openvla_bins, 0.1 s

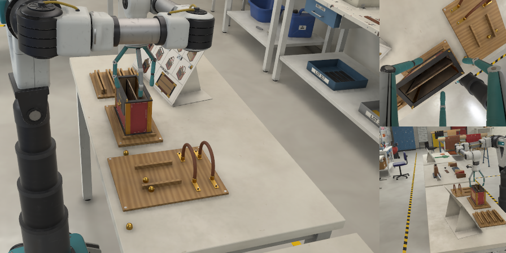R -183 -136 1595, -3 92 39, -69 26 -67, 121, tips 0 -66 200, 57 33 199, -60 35 199. Base. Camera 909, 8 -85 -53

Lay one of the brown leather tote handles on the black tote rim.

129 125 125 128 128 128 175 128 128 128 128 128 128 128 128 128 128 128 128
